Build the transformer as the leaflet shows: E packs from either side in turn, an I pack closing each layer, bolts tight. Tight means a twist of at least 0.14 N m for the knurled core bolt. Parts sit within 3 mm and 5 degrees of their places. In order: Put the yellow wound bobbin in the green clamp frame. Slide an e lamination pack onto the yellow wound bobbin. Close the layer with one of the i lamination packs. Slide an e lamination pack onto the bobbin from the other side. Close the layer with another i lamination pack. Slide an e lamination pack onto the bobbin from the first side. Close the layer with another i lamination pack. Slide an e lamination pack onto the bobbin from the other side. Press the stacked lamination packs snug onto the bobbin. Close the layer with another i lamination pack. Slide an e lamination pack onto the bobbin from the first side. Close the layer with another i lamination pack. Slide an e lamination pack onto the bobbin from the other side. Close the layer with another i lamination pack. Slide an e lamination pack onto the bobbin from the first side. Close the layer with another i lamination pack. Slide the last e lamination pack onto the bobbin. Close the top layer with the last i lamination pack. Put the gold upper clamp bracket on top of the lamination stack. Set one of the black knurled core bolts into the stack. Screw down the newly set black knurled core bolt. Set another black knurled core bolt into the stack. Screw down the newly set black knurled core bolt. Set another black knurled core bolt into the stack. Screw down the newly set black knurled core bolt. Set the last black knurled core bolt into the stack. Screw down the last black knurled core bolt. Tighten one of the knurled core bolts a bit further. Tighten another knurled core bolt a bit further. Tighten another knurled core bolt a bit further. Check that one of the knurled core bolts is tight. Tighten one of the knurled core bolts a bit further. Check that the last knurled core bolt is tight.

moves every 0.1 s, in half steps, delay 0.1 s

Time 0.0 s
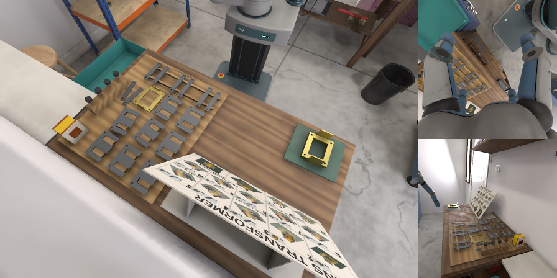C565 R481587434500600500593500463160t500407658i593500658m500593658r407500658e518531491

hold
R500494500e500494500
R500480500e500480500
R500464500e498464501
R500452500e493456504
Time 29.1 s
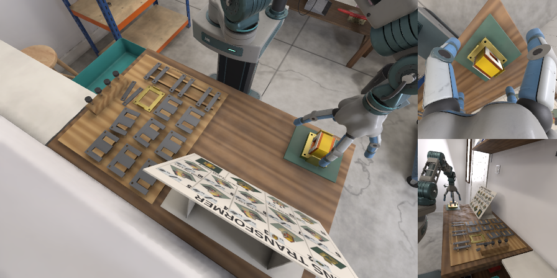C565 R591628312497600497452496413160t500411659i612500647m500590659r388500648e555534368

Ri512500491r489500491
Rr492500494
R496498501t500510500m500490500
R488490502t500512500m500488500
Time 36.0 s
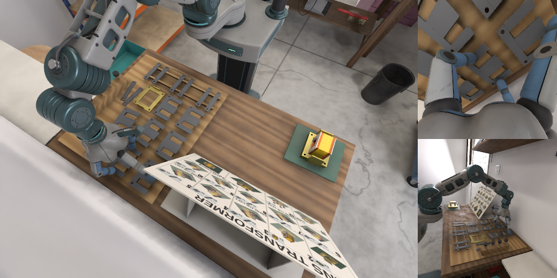C565 R435644302500600499448500415072t500455657i626500636m500546658r387500647e467549360

R505474506500494500500
R515458516500486500500
R540448530500472500500
R567448541503458500500
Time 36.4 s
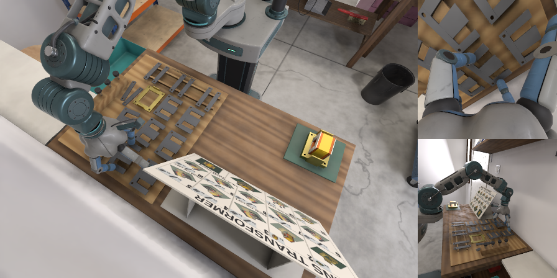C565 R437638305500600499455499411072t500455657i626500636m500546658r387500647e468545362

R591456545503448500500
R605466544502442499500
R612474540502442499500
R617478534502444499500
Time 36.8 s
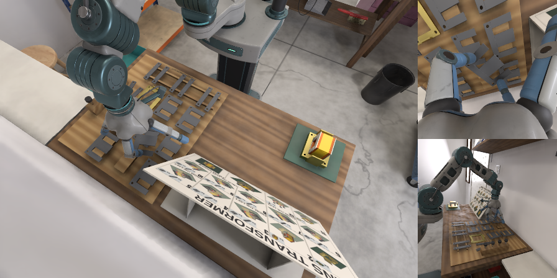C565 R457630314500600499493499400072t500455657i626500636m500546658r387500647e479531372

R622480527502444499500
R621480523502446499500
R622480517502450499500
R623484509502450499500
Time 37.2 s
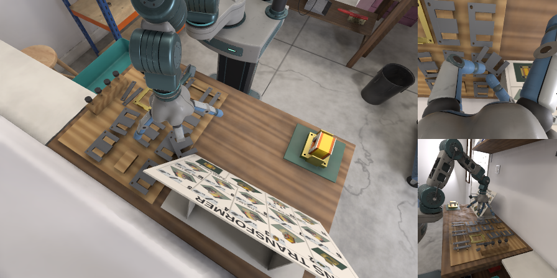C565 R483625320500600499533499406000t500484648i626500636m500503639r387500647e491523381

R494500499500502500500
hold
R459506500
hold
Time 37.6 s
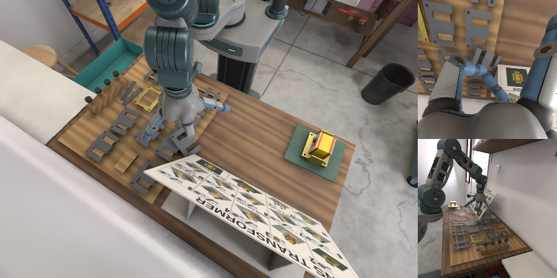C565 R485625320500600499537499407000t500486647i626500636m500499635r387500647e493522382

hold
R502502506502498499500t500494504i498500502m500508508r490500492
R513504513502494496500t500469510m500540520r489500491
R536506525506484488500t500464510m500548520
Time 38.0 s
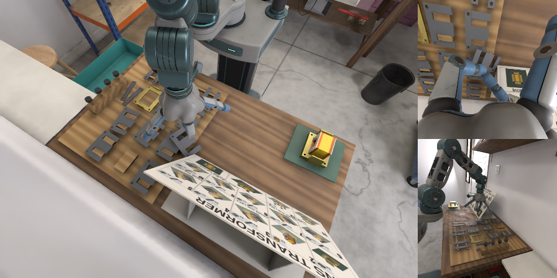C565 R487625321501600500538500407001t500482649i625500637m500502638r383500644e493522382

R549512538512476477500m500543515r496500497
R559520547519472466500m500524506r498500499
R566526550526468459500
R559526545525470464500
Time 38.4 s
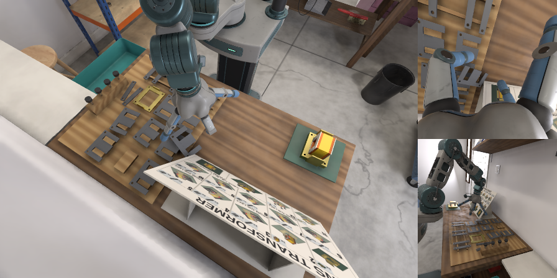C565 R499628329518598512554500416080t500450657i624500638m500549657r376500638e492523381

R547522536518476475500m500501500
R534516526510484487500
R520510515505490493500
R508506507
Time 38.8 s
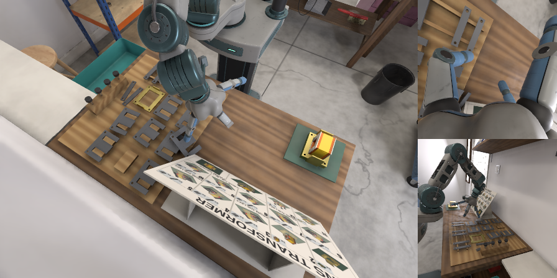C565 R508632337529592527567501426082t500449657i624500638m500551658r376500638e490527374

hold
hold
hold
R500508500
R500516500
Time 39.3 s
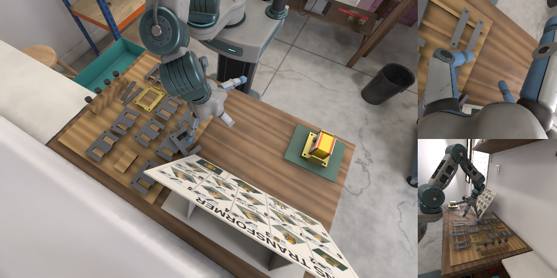C565 R509633337530591528568500426082t500449657i624500638m500551658r376500638e490528373

R500518500
R500516500
R500512500
R500508500
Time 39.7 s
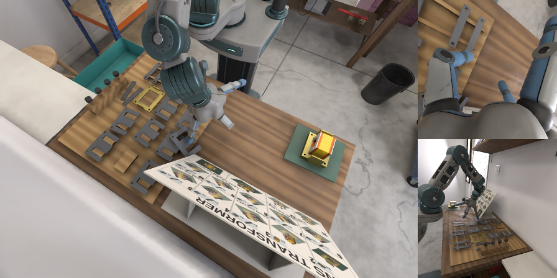C565 R509637337530591528568500426082t500449657i624500638m500551658r376500638e490529371

Rr499500499
Rr498500498
hold
hold
R503502503
